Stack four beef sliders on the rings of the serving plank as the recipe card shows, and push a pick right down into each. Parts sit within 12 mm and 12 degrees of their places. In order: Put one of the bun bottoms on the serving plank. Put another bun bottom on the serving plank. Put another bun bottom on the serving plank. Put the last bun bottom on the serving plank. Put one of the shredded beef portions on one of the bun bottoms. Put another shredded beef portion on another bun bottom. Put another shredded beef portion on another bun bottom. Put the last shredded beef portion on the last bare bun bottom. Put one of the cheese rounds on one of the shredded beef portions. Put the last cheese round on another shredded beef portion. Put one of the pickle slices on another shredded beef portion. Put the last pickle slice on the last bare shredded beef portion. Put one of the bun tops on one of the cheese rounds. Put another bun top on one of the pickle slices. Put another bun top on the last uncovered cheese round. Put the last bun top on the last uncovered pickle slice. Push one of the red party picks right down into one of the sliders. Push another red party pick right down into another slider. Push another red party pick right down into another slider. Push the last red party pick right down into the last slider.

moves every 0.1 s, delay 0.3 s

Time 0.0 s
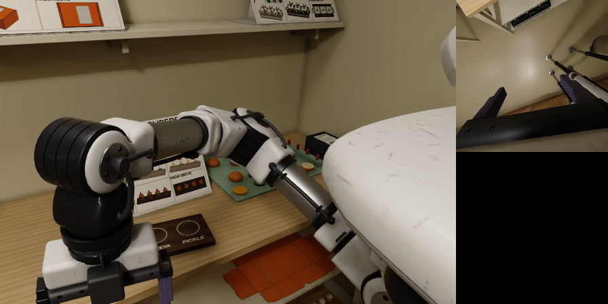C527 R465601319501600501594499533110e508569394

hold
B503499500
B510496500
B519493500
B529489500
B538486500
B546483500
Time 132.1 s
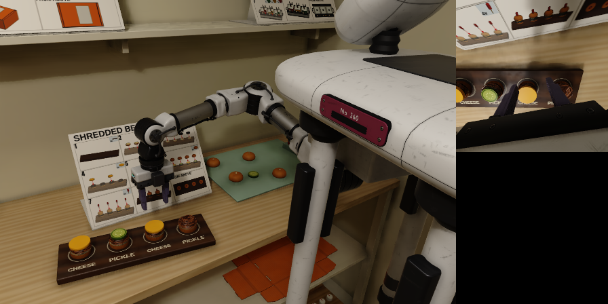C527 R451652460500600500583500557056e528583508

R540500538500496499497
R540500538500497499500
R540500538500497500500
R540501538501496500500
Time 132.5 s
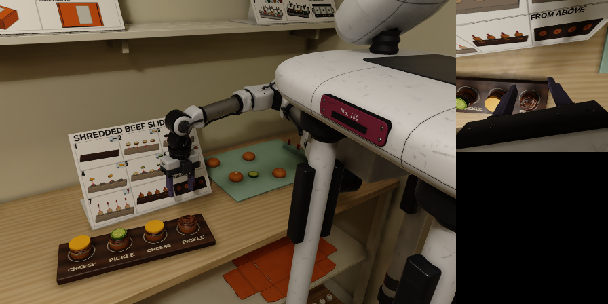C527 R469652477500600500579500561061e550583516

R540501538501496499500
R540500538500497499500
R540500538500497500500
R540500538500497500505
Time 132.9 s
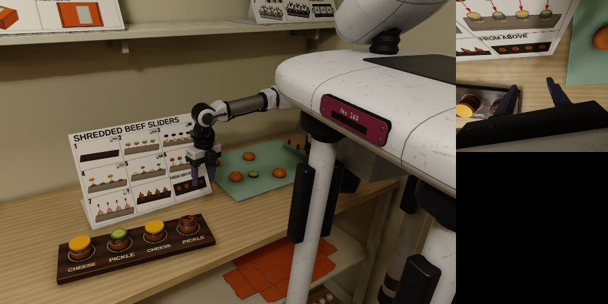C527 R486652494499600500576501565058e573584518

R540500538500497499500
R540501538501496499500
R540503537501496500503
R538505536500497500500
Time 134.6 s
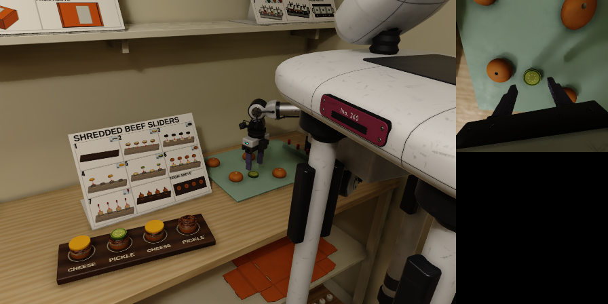C527 R531663539500600500567500574061e615595508

R500516500
R500513500
R500510500
R500506500
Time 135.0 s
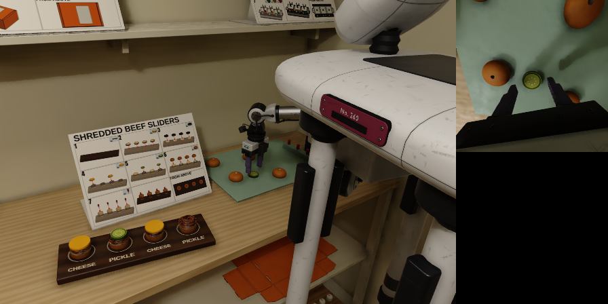C527 R531667539500600500567500574061e615597509

R500503500
R500502500
hold
hold
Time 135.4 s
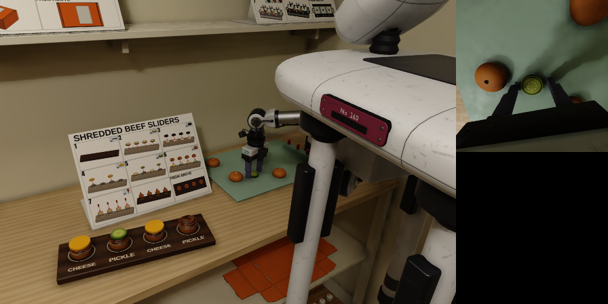C527 R531672539500600500567500574061e615599509

R500500500500500500479
hold
hold
hold
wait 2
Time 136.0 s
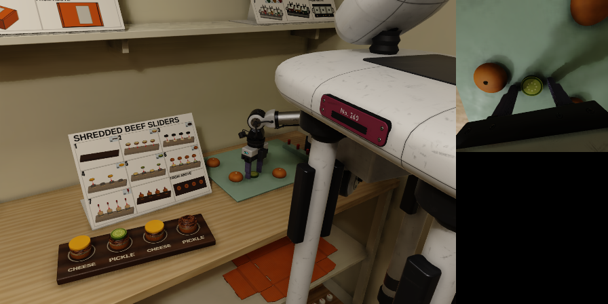C527 R531672539500600500567500574061e615600509

hold
hold
R500493500
R500486499
R499477497
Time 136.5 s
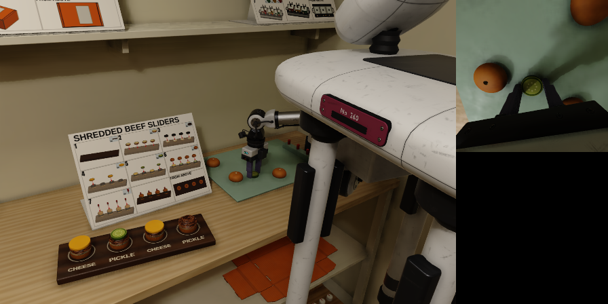C527 R531672539500600500567500574042e615600509

R497470495
R494469492
R491472487
R487476482
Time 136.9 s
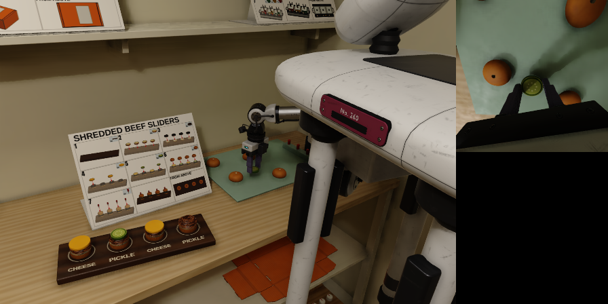C527 R530665538500600500567500574042e615596508

R484480479
R481485474
R479488470
R477492467
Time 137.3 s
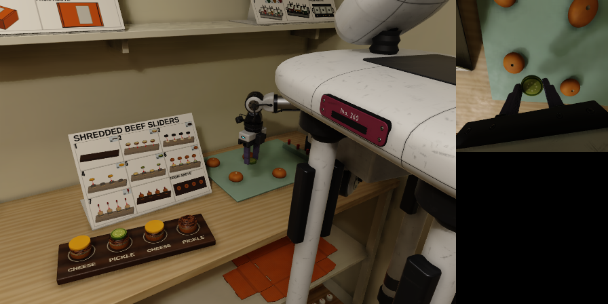C527 R526653532500600500567500574042e614590508

R474495464
R471498461499500500500e475489509
R470499458e470490510
R469500456
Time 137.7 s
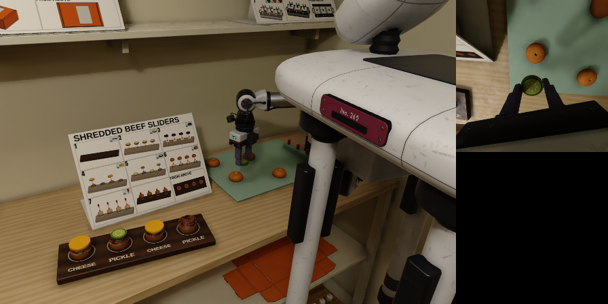C527 R517648518500600500567500574042e608586510

R469500455
R469500455
R468500456
R468500456
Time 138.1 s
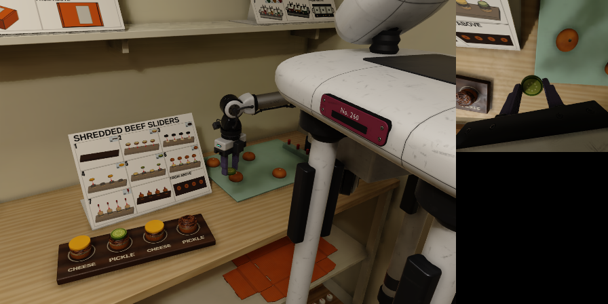C527 R504648499501600500567500574042e595581514

R469500456
R469501456
R469502456e448507500
R471504458e448516499
